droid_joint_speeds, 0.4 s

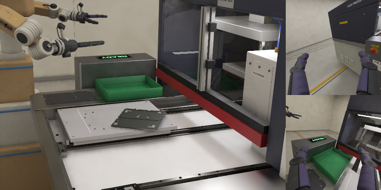R joints -48 49 35 81 -40 61 103, 273 -495 1043, 81 58 -7, 59 -79 18, 126, tips 0 -74 146, 0 74 147. L joints 6 39 -11 84 -23 19 116, 525 300 1036, 82 -56 -7, -57 -81 -14, 126, tips 0 75 146, 0 -74 147. Torso joints 628. Camera -52 -2066 1340, 32 90 -30, 94 -33 1

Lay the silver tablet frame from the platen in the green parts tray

[0.03, -0.02, 0.04, -0.02, -0.01, -0.07, 0.06, 0.13, 0.000, 0.030, 0.000, 0.000, -0.030, 0.000, 0.00, 0.00, 0.00, 0.00, 0.00, 0.00, 0.00, 0.00, 0.000, 0.000, 0.000, 0.000, 0.000, 0.000, 0.000]
